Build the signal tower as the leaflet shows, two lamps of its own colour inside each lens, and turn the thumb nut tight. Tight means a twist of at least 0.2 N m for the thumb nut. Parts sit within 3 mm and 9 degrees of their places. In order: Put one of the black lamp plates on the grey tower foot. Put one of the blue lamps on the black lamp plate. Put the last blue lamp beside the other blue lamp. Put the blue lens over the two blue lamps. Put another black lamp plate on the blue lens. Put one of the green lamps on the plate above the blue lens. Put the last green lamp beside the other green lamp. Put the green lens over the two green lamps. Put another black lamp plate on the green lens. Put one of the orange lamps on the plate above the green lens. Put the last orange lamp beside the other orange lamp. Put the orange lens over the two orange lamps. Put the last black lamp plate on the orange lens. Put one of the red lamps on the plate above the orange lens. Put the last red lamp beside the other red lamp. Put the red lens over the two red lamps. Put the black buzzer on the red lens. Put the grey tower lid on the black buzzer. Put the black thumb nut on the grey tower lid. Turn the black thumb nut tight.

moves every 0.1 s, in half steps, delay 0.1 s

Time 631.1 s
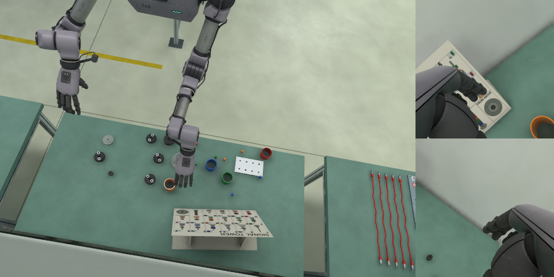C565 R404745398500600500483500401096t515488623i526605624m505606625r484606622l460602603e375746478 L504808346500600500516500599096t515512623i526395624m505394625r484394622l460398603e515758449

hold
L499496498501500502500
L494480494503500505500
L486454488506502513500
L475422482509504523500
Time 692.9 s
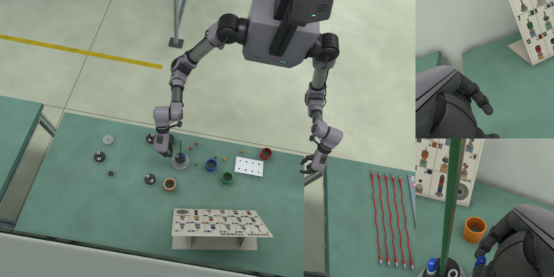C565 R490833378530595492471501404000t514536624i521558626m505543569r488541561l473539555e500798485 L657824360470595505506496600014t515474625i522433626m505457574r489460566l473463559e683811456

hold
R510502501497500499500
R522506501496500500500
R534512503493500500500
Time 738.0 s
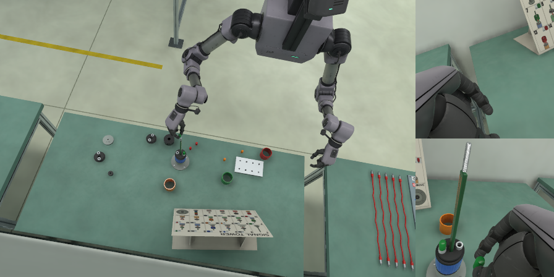C565 R496814393522595480427503431001t514534624i521557626m505544569r489540561l473538556e510794498 L672825368470595506507496600014t515474625i522433626m505457574r489460566l473463559e699811464

R458526434499470498500
R474532446497480499500
R486526466498490501500
R496514486
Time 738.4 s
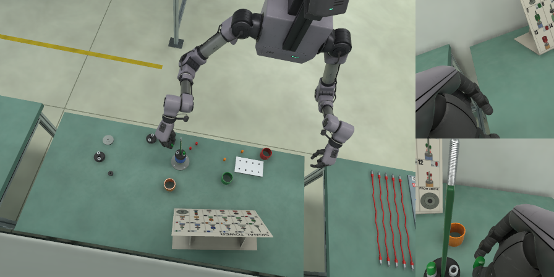C565 R490819382526595484440503420001t514534624i521557626m505544569r489540561l473538556e512795487 L673824368470595506507496600014t515474625i522433626m505457574r489460566l473463559e699811464

hold
Rt502506499m500500499r500501499l500501499
hold
R510502497
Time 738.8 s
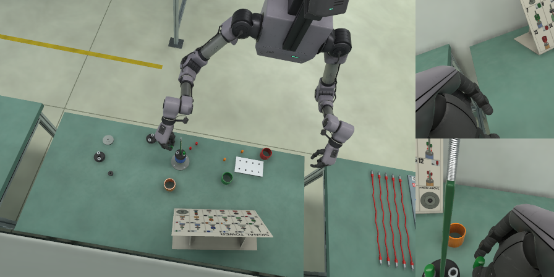C565 R490820382526595484440503420001t514534625i521557626m505544569r488541560l473539555e512795487 L673824368470595506507496600014t515474625i522433626m505457574r489460566l473463559e699811464

R526506489499500498500
R536514485498500497500
R532526487
R519526493
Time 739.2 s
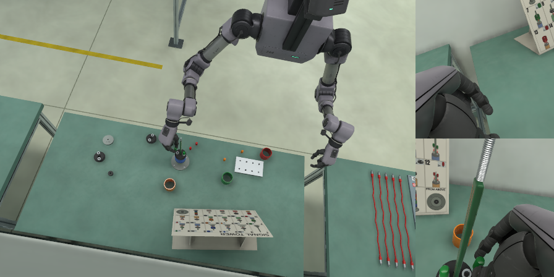C565 R496823379527595483440503420001t514534625i521557626m505544569r488541560l473539555e518799484 L673824368470595506507496600014t515474625i522433626m505457574r489460566l473463559e699811464

hold
hold
hold
hold
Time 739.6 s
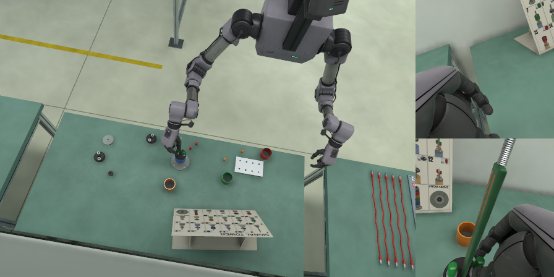C565 R497824379527595483440503420001t514534625i521557626m505544569r488541560l473539555e520800483 L673824368470595506507496600014t515474625i522433626m505457574r489460566l473463559e699811464

R502508499
R502514499
R500518500
R500516500
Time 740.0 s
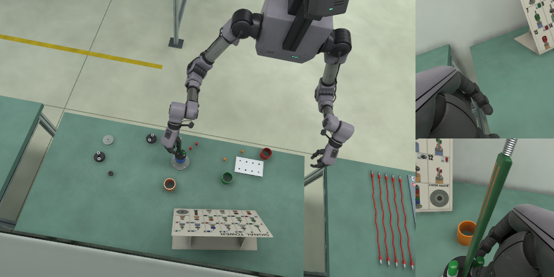C565 R497826379527595483440503420001t514534625i521557626m505544569r488541560l473539555e521801483 L673824368470595506507496600014t515474625i522433626m505457574r489460566l473463559e699811464

R500510500
hold
hold
R501502502
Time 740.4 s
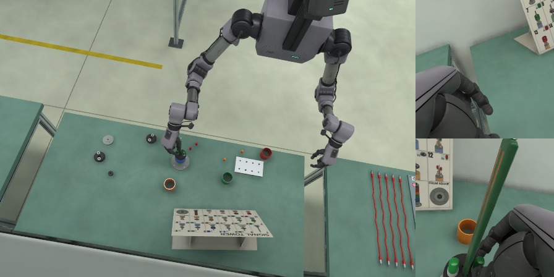C565 R497828379527595483440503420001t514534625i521556626m505544569r488541560l473539555e522801484 L673824368470595506507496600014t515474625i522433626m505457574r489460566l473463559e699811464

Rt502505499i500495499
Rt501502500i500498500
R500500500t500499500i500500499
Ri500501500
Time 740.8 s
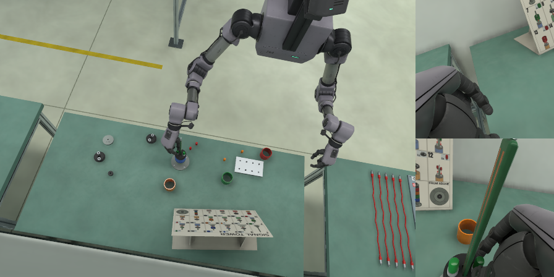C565 R497828379527595483440503420002t515533625i521557626m505544569r488541560l473539555e521801484 L673824368470595506507496600014t515474625i522433626m505457574r489460566l473463559e699811464

Rt500499500
Rt500499500i500501500
R498496501t500497500i500503500
R485488507t500494499i501507499m500500502r500500502l500500501
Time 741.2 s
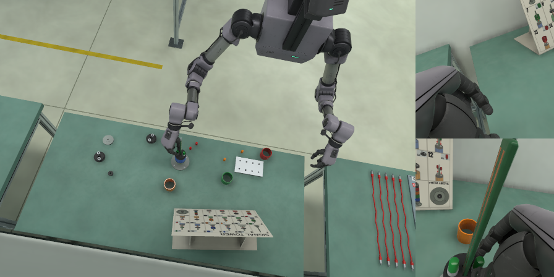C565 R497828379527595483440503420005t514531625i521559626m505544569r488541560l473539555e521801484 L673824368470595506507496600014t515474625i522433626m505457574r489460566l473463559e699811464

R468478513t500492499i501509499m500500504r500499504l500499503
R446468526500498500500t500491500i501510500m500500504r500499504l500499504
R433464540500494500500t501490500i501510500m500500503r500499503
R443476565499484498500t501489500i501511500m500500502r500500502
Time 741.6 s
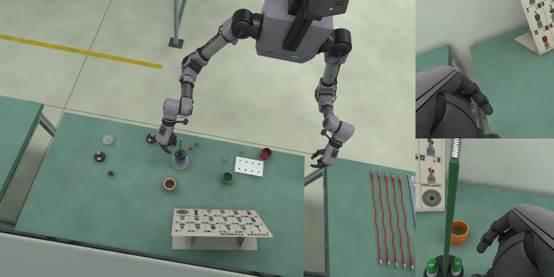C565 R489823383527595483440503420019t514523624i522569626m505543572r489540564l473538558e513796487 L673824368470595506507496600014t515474625i522433626m505457574r489460566l473463559e699811464

R465488582499474498500t500489500i501511500l500500501
R487492567501466497500t500489500i501511500r500500501
R496492533501462497500t500489500i501510500
R503488486499462498500t500492500i501508500
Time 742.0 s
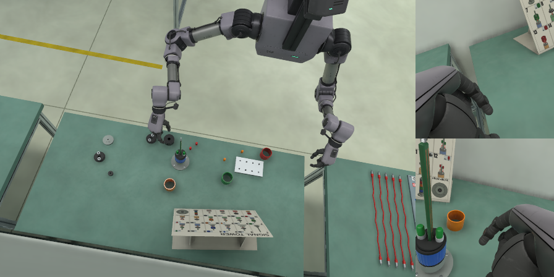C565 R482819397531594490461503408042t515507624i524585626m505543574r489540566l473538559e491769506 L673825369470595506507496600014t515474625i522433626m505457574r489460566l473463559e699811464

R511486449499462498500t500496500
R519484420501460497500
R524482404501460497500
R524482397499462498500
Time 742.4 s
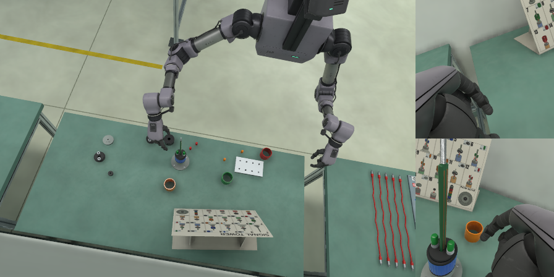C565 R485817386535594498486503401048t515503624i524589626m505543574r489540566l473538559e497780491 L673824368470595506507496600014t515474625i522433626m505457574r489460566l473463559e699811464

R525482394499462498500
R527482395500460500500
R530484400501460502500
R541494417501468502500
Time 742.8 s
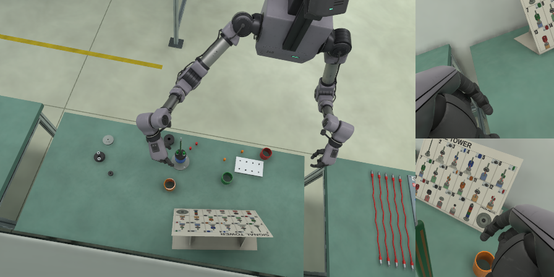C565 R492813361535593510519503402048t515503624i524589626m505543574r489540566l473538559e514776446 L673824368470595505507496600014t515474625i522433626m505457574r489460566l473463559e699811464

R548506433500474500500
R559520448500476500500
R577532461499478503500
R593546472499482503500
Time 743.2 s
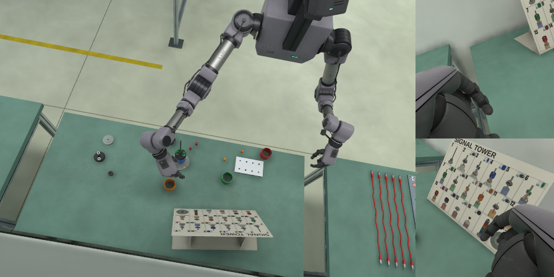C565 R505816349533593516537503407048t515503624i524589626m505543574r489540566l473538559e524763428 L673824368470595506507496600014t515474625i522433626m505457574r489460566l473463559e699811464

R598556488500488500500
R599556494500490500500
R599556494500490500500
R595552491499490498500
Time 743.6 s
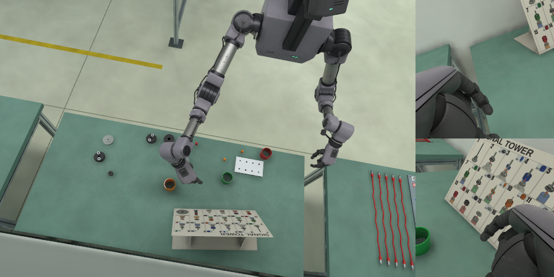C565 R526828347531593519545503411048t515503624i524589626m505543574r489540566l473538559e535774429 L673824368470595506507496600014t515474625i522433626m505457574r489460566l473463559e699811464

R598554492499488498500
R599554494500488500500
R596554493500490500500
R587548494500490500500
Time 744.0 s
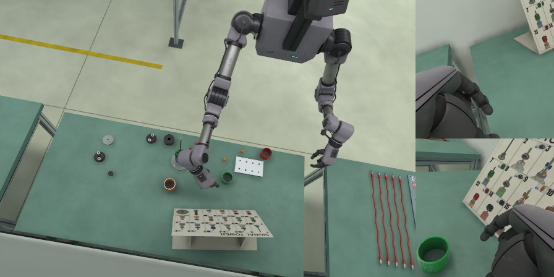C565 R544838346530593521552503415048t515503624i524589626m505543574r489540566l473538559e544779428 L673824368470595506507496600014t515474625i522433626m505457574r489460566l473463559e699811464

R567536495500492500500
R540522497500496500500
R515510498
hold
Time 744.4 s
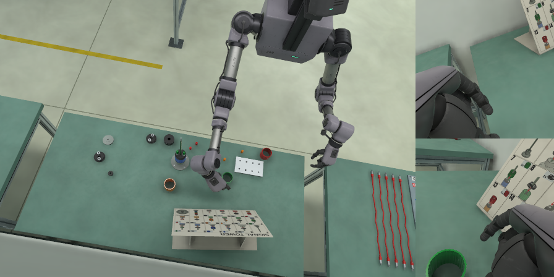C565 R557845345529593523556503417048t515503624i524589626m505543574r489540566l473538559e552778426 L673824368470595506507496600014t515474625i522433626m505457574r489460566l473463559e699811464

hold
R502498499
hold
R500500500
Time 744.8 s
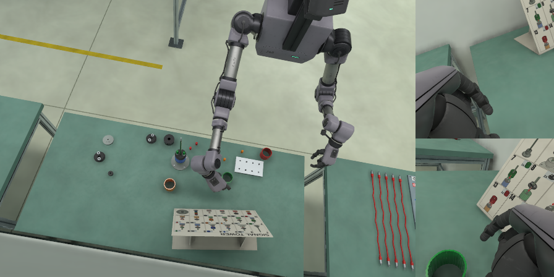C565 R557845345529593523556503417048t515503624i524589626m505543574r489540566l473538559e552779426 L673824368470595506507496600014t515474625i522433626m505457574r489460566l473463559e699811464

R502504503
R512510512
R525520522
R536536532
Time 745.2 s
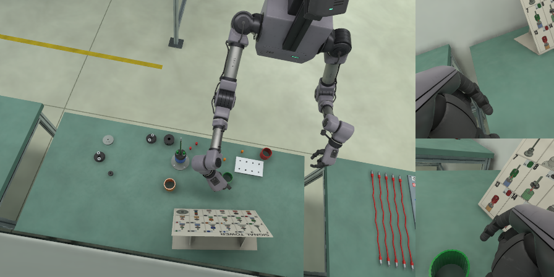C565 R559847347529593523556503417048t515503624i524589626m505543574r489540566l473538559e554783429 L673824368470595506507496600014t515474625i522433626m505457574r489460566l473463559e699811464

R536544532
R524540520
R511528507
R503512501
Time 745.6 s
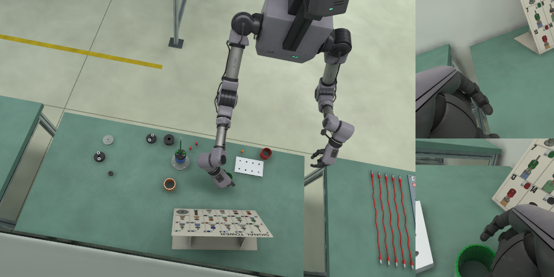C565 R565855352529593523556503417048t515503624i524589626m505543574r489540566l473538559e557789434 L673824368470595506507496600014t515474625i522433626m505457574r489460566l473463559e699811464

R500502500
hold
hold
Rt500502500i500498500
Rt500504500i500496500
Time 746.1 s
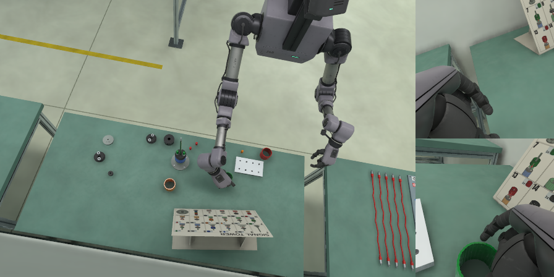C565 R565855352529593523556503417047t515504624i524588626m505543574r489540566l473538559e557789434 L673824368470595506507496600014t515474625i522433626m505457574r489460566l473463559e699811464

Rt500504500i500496500
Rt500504500i500496500
Rt500504500i500495500
hold
Rt500503500i500495500
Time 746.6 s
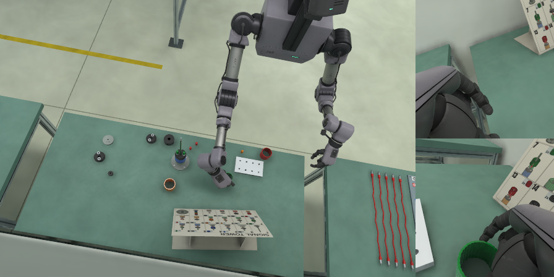C565 R565855352529593523556503417039t515509624i524583626m505543574r489540566l473538559e557789434 L673824368470595506507496600014t515474625i522433626m505457574r489460566l473463559e699811464

Ri500495500
Rt500503500i500495500
Rt500501500i500498500
Rt500508500i499492499m500500498r500500498l500500499
Rt501515499i499486498m500500497r500500497l500500497
R500494500t501517498i499484497m500500497r500500497
R500478500t502519498i499482497m500500497r500500497l500500498
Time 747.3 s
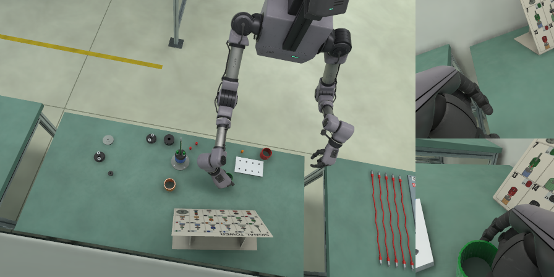C565 R565855352529593523556503417035t515511625i523578626m505544572r489540564l473538558e557789434 L673824368470595506507496600014t515474625i522433626m505457574r489460566l473463559e699811464

R495454499m500500497r500500497l500500498
R483426499m500500497r500500497l500500498
R466410497m500500497r500500497l500500498
R450408495502502499500
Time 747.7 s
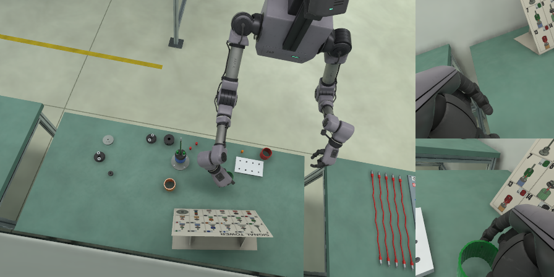C565 R562843352529593522556503417034t514512625i523577626m505544568r489540560l473538555e556791436 L673824368470595506507496600014t515474625i522433626m505457574r489460566l473463559e699811464

R438410493502504499500m500500497r500501498l500501498
R436412494
R437416496500502500500
R436414494500504500500m500501498r500501498l500501498
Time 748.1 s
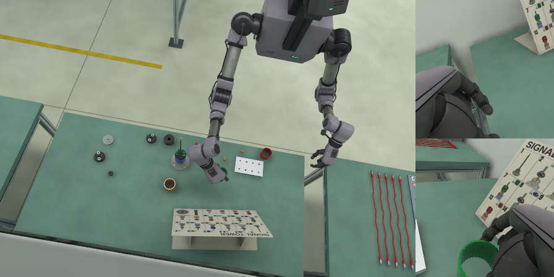C565 R551827351530593522554503416034t514512625i523577626m505544565r488541558l473539553e549788435 L673824368470595506507496600014t515474625i522433626m505457574r489460566l473463559e699811464

R436412494
R436414494502502499500
R433412494
R434414496500504500500
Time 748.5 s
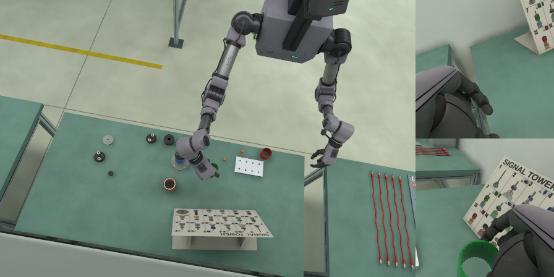C565 R536806350530593522552503414034t514512625i523577626m505545563r488542556l472540551e536777430 L673824368470595506507496600014t515474625i522433626m505457574r489460566l473463559e699811464

R435414497
R431418507500506500500
R428426516500510500500
R422436529500512500500t504519497r500501500l500501500
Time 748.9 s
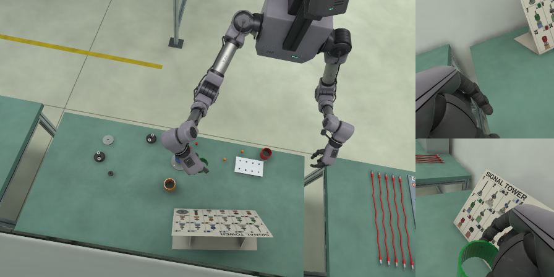C565 R521788350531593520548503412034t514512625i523577626m505545563r488542556l472540551e527766428 L673824368470595506507496600014t515474625i522433626m505457574r489460566l473463559e699811464

R421446543500516500500
R421460555500518500500
R419468563502520499500
R420472565502520499500
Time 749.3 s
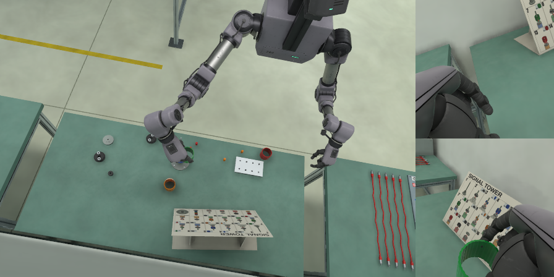C565 R504777360533593516537503407034t515512624i523578626m505545563r488543556l472540551e513765438 L673824368470595506507496600014t515474625i522433626m505457574r489460566l473463559e699811464

R429476560500520500500
R446484547500514500500
R468490529502508499500
R487494510
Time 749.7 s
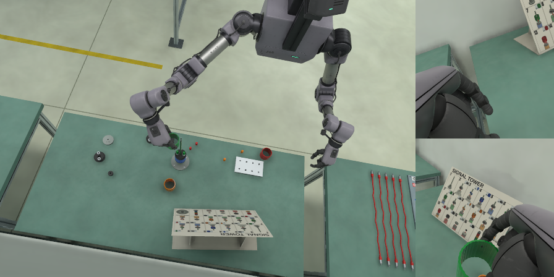C565 R491772371535593512525503403034t515512624i523578626m505545563r488543556l472540551e503765449 L673825369470595506507496600014t515474625i522433626m505457574r489460566l473463559e699811464

hold
hold
hold
R517502508
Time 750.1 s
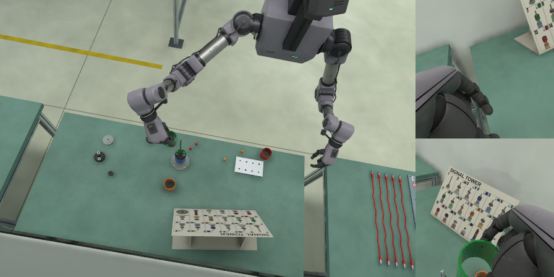C565 R490772371535593512525503403034t515512624i523578626m505545563r488543556l472540551e503764449 L673824368470595506507496600014t515474625i522433626m505457574r489460566l473463559e699811464

R534504517498500501500
R549514527
R555526530
R541556522500500500500
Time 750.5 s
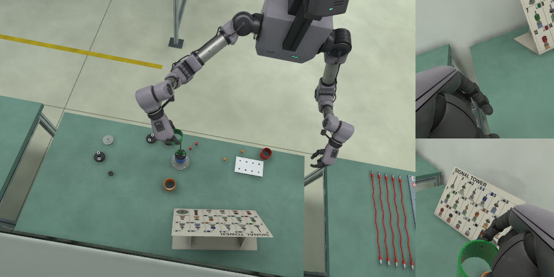C565 R499775376534593511524503403034t515512624i523578626m505545563r488543556l472540551e501771458 L673824368470595506507496600014t515474625i522433626m505457574r489460566l473463559e699811464

R517582508
R504600500
R502606499
R500612500
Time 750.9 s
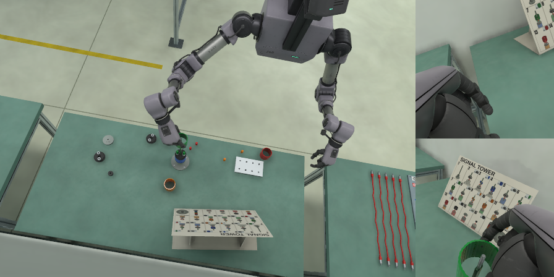C565 R502795377534593512524503403034t515512624i523578626m505545563r488543556l472540551e504780465 L673824368470595506507496600014t515474625i522433626m505457574r489460566l473463559e699811464

R500608500
R498598501
R500588500
R500574500
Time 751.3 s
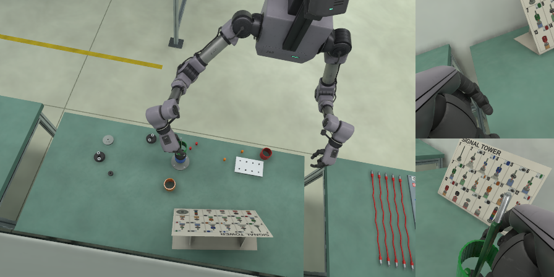C565 R502817377535593512525503403034t515512624i523578626m505545563r488543556l472540551e509787467 L673824368470595506507496600014t515474625i522433626m505457574r489460566l473463559e699811464

R500560500
R500542500
R500526500
R499512498
